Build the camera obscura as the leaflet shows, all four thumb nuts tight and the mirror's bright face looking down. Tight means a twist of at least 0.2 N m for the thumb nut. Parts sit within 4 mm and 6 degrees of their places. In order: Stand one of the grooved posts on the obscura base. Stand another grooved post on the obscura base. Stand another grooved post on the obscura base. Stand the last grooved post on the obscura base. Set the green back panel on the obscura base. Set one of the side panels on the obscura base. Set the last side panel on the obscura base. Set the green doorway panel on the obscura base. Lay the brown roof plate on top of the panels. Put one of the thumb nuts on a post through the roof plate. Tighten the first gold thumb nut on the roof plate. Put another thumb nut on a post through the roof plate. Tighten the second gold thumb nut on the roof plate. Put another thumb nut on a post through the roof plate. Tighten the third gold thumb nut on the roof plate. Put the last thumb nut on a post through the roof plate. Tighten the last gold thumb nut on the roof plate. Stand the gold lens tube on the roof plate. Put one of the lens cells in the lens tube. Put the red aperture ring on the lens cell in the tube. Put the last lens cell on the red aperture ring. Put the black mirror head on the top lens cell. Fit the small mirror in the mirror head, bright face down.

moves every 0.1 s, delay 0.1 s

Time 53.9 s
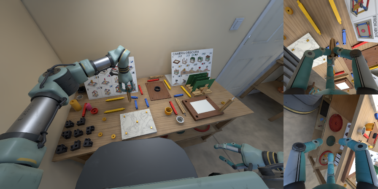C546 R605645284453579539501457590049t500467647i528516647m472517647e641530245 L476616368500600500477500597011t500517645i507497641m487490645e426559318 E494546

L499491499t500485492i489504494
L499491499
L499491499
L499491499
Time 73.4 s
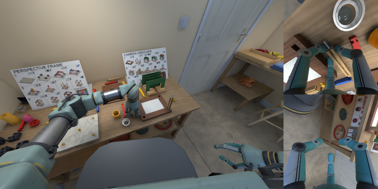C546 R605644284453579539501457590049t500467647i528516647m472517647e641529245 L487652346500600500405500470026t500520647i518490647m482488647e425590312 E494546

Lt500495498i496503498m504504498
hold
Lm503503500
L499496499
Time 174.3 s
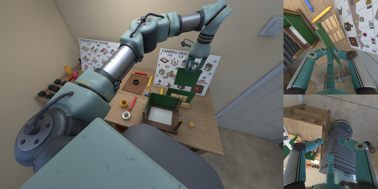C550 R633574234476596517442500418049t500467647i528516647m472516646e612506163 L570585363500600500528500596001t500510647i506495645m494496646e502535344 E535550

hold
L498498499i491510493m510510492
hold
L498497498500501499500
L497492493500506499500
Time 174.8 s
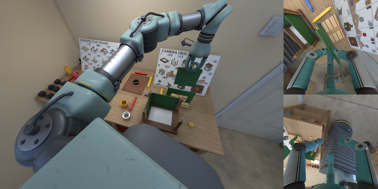C550 R633574234476596517442500418049t500467647i528516647m472516646e612506163 L570584363500600500528500596001t500511647i506496645m494496646e502535343 E535550

L496485487499512499500
L494481478499522499500m509510493
L492479471498530499500
L490481466498535498500
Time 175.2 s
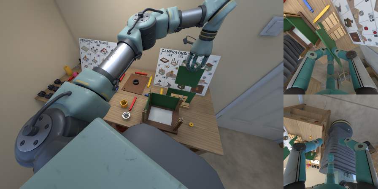C550 R633574234476596517442500418049t500467647i528516647m472516646e612506163 L569580359501600499542501591001t500511647i506496645m494496646e500532344 E535550

L489483466498538498500e488492503
L488486466499538497500i492510494e488496505
L488488465500539497500e488496504
L487488465501538497500
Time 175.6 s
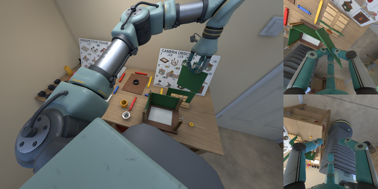C550 R633574234476596517443500418049t500467647i528516647m472516646e612506163 L566575348502600497576500565001t500511647i506496645m494496646e496529345 E535550

L485489463502539497500
L483491462503538497500
L481493461504538497500i493510494m508510493
L481495459504538498500
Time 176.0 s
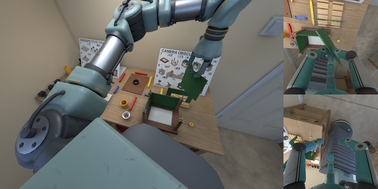C550 R633574234476596517442500418049t500467647i528516647m472516646e612506163 L562572336505600498596496527001t500511647i506496645m494496646e491526346 E535550

L481497459505538498500
L482503461504536499500
L483508467503532499500
L488510480499522500500
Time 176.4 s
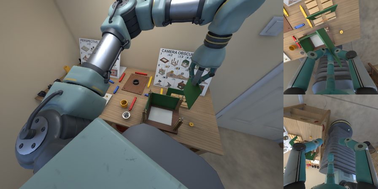C550 R633573234476596517442500418049t500467647i528516647m472516646e612506163 L556572323507600502599494486001t500511647i506496645m494496646e488524347 E535550

L494509493496512501500t500487493i494510494m507510494
L498506501495504501500
L500504504495501501500
hold
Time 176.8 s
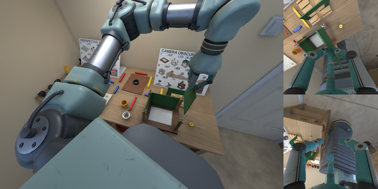C550 R633574234476596517442500418049t500467647i528516647m472516646e612506163 L555575320506600498596494471001t500511647i506496645m494496646e487526348 E535550

hold
hold
hold
hold
hold
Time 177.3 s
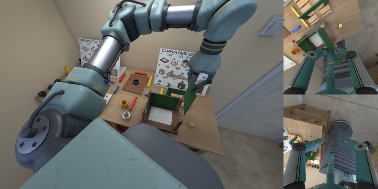C550 R633574234476596517442500418049t500467647i528516647m472516646e612506163 L555576321506600496596493471001t500511647i506496645m494496646e487528348 E535550

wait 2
Lt499486493i495511495
L498499499
L497501499
L497504499t500487494i488507493m512507492
L497510499
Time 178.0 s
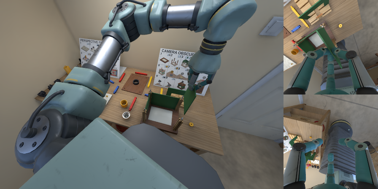C550 R633574234476596517442500418049t500467647i528516647m472516646e612506163 L555576321506600496596493471001t500511647i506496645m494496646e487528348 E535550

L498514498
L498516497
L499515497
L499512498
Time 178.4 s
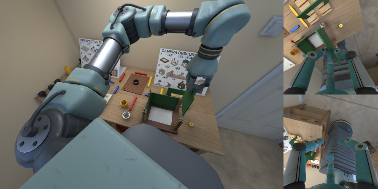C550 R633574234476596517442500418049t500467647i528516647m472516646e612506163 L555580320505600496596493471001t500510647i506495646m494495646e487530349 E535550

L498508499
L496504500
L495502500
L495500501
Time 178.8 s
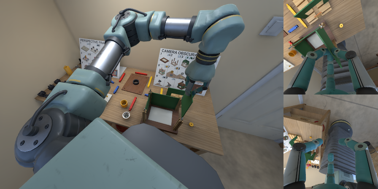C550 R633574234476596517442500418049t500467647i528516647m472516646e612506163 L554584320506600496596493471001t500510647i506495646m494495646e487533350 E535550

L497500501
L499501503
L501503502501500500500
L501503500503500500500
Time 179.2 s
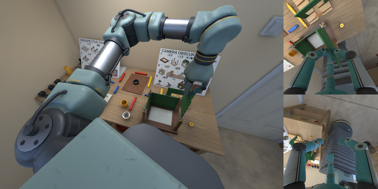C550 R633573234476596517442500418049t500467647i528516647m472516646e612506163 L554584320506600496596493471001t500510647i506495646m494495646e486533350 E535550

L500502497504500499500
L498501497
L497500497503500499500
L498501498
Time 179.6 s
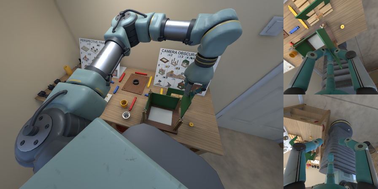C550 R633574234476596517442500418049t500467647i528516647m472516646e612506163 L554585320506600498596494471001t500510647i506495646m494495646e487533350 E535550

L498502497502500499500
L498503496503500499500
L498503495
hold
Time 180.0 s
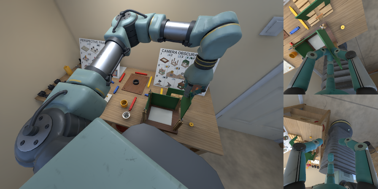C550 R633574234476596517442500418049t500467647i528516647m472516646e612506163 L554586320507600501595494471001t500510647i506495646m494495646e487533350 E535550

hold
Lt500488493i489508492
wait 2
L498496499
L498492499
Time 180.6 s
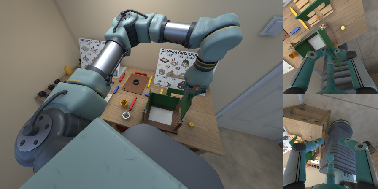C550 R633574234476596517442500418049t500467647i528516647m472516646e612506163 L554587319507600503595494471001t500510647i506495645m494495646e488533350 E535550

L498484499
L498479500e500490497
L498476500e500489497
L498477501
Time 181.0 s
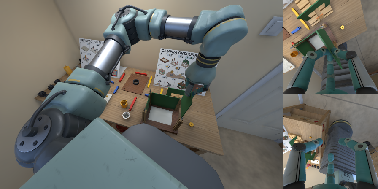C550 R633574234476596517442500418049t500467647i528516647m472516646e612506163 L554582319507600503595494471001t500510647i506495645m494495646e487531349 E535550

L499479503500500499500
L500482505499500499500
L500488505
L500493503
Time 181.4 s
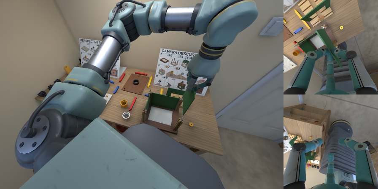C550 R633574234476596517442500418049t500467647i528516647m472516646e612506163 L554577320508600502595493471001t500510647i506495645m494495646e487527348 E535550

L499497501499500499500
hold
hold
hold
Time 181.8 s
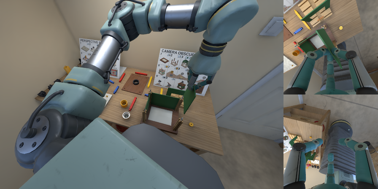C550 R633574234476596517442500418049t500467647i528516647m472516646e612506163 L554575320509600501595492471001t500510647i506495645m494495646e486527348 E535550

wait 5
L498500499499499501500
L499502499498499501500
L499503498497499501500
L499503499496500501500
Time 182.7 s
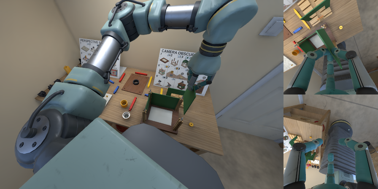C550 R633574234476596517442500418049t500467647i528516647m472516646e612506163 L554576320508600500596493472001t500510647i506495645m494495646e486527349 E535550

L498501499
hold
hold
hold
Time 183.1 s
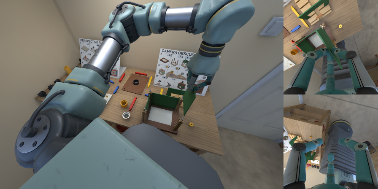C550 R633574234476596517442500418049t500467647i528516647m472516646e612506163 L554577320507600497596492472001t500510647i506495645m494495646e486529349 E535550

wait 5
L499501500501500499500
L499504501502500499500
L499508501
L499512500502500499500
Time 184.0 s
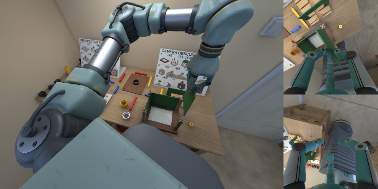C550 R633574234476596517442500418049t500467647i528516647m472516646e612506163 L555578320508600498596492472001t500510647i506495645m494495646e486529349 E535550

L499514499
L499515497
L499512497
L499509498
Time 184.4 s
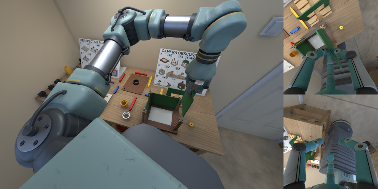C550 R633574234476596517442500418049t500467647i528516647m472516646e612506163 L555582320508600499596492472001t500510647i506495645m494495646e486532350 E535550

L498506499
L496503500
hold
L496500501
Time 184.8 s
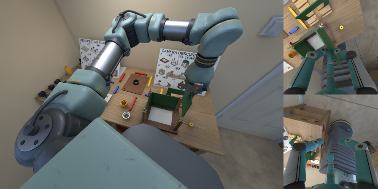C550 R633574234476596517442500418049t500467647i528516647m472516646e612506163 L554585320508600499596492472001t500510647i506495645m494495646e487534350 E535550

L499501502
L501502502
L501503501502500500500
L500503498503500499500
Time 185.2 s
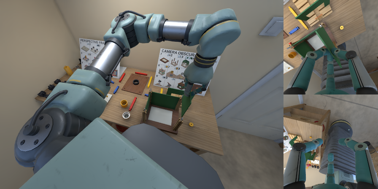C550 R633574234476596517442500418049t500467647i528516647m472516646e612506163 L555585320508600499596492472001t500510647i505495645m494495646e486534350 E535550

L498503497503500499500
L496503498503500499500
L497503499
L498503499502500499500
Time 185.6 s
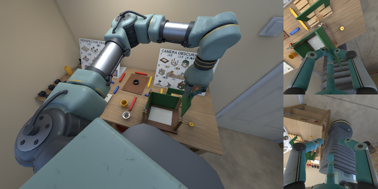C550 R633574234476596517442500418049t500467647i528516647m472516646e612506164 L555586320509600502595492471001t500510647i505495645m494495646e487534351 E535550

L498504498502499499500
L497505496503500499500
L497505497
hold
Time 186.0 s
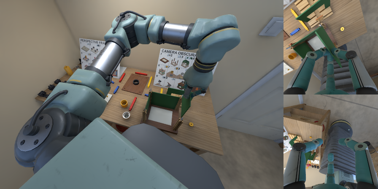C550 R633574234476596517442500418049t500467647i528516647m472516646e613506164 L554587319510599505595492471000t500510647i505495645m494495646e487534351 E535550

hold
hold
L499498502
L499494502
L499487502
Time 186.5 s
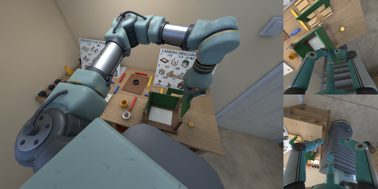C550 R633574234476596517442500418049t500467647i528516647m472516646e613506164 L554587319511599506595492471001t500510647i505495645m494495646e487534350 E535550

L499481500
L499477499
L499477499
L499481501497500501500
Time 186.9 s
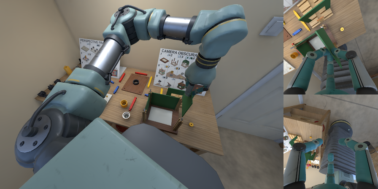C550 R633574234476596517442500418049t500467647i528516647m472516646e612506163 L554582319510599506595492471001t500510647i505495645m494495646e487530349 E535550

L500485504493500503500
L501489507490500504500
L501490508489500504500
hold
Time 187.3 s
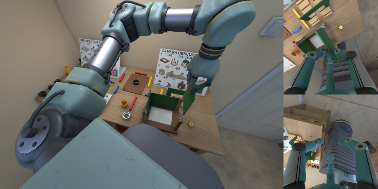C550 R633574234476596517442500418049t500467647i528516647m472516646e612506163 L555577320507600499596493472001t500510647i505495645m494495646e487528349 E535550

L499495502
hold
hold
hold
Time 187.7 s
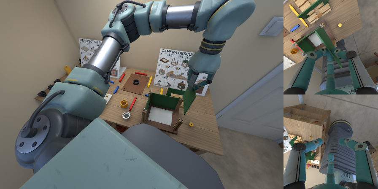C550 R633574234476596517442500418049t500467647i528516647m472516646e612506163 L555576321505600494596493472001t500510647i505495645m494495646e486528349 E535550

hold
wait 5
L497502499
L497506499500501499500
L497512499
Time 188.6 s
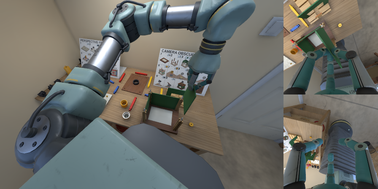C550 R633574234476596517442500418049t500467647i528516647m472516646e612506163 L555576321505600494596493472001t500510647i505495645m494495646e486528349 E535550

L498516499
L498517498
L498517497
L498513497
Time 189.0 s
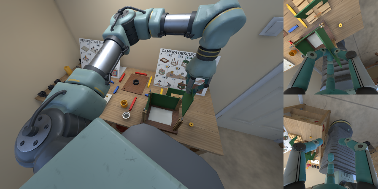C550 R633574234476596517442500418049t500467647i528516647m472516646e612506163 L555581320506600494595492471001t500510647i505495645m494495646e486532350 E535550

L497509497
L497504499
L496501500
hold
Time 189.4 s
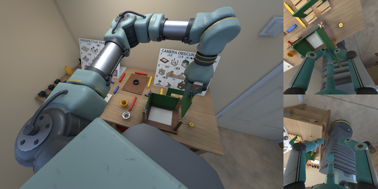C550 R633574234476596517442500418049t500467647i528516647m472516646e612506163 L554585320506600494595492471001t500510647i505495645m494495646e486534350 E535550

L497500500
L499501501
L501502502501500499500
L501503501502500499500
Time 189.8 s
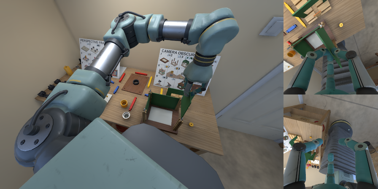C550 R633574234476596517442500418049t500467647i528516647m472516646e612506163 L554585320506600494595492471001t500510647i505495645m494495646e486534351 E535550

L500502498504500499500
L498501497
L496500498503500499500
L496501499
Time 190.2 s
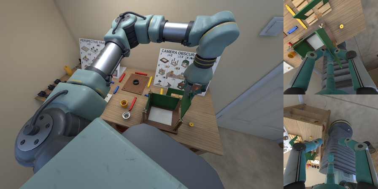C550 R633574234476596517442500418049t500467647i528516647m472516646e612506163 L554586320507600497595492471001t500510647i505495645m494495646e486534350 E535550

L497502498502500499500
L498503496502500499500
L498503495503500499500
hold
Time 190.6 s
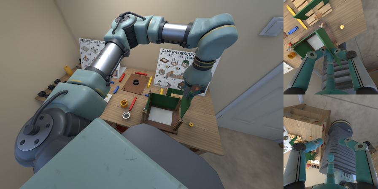C550 R633574234476596517442500418049t500467647i528516647m472516646e612506163 L554587319508600499595492471001t500510647i505495645m494495646e486535351 E535550

hold
L498499499
hold
hold
L499506500
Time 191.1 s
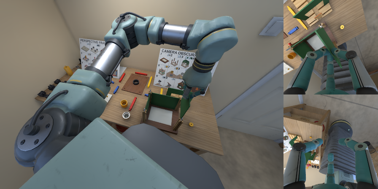C550 R633574234476596517442500418049t500467647i528516647m472516646e612506163 L554588319508600501595492470001t500510647i505495645m494495646e487535351 E535550

L499515500
L499527500
L499536500e504529504
L498541499
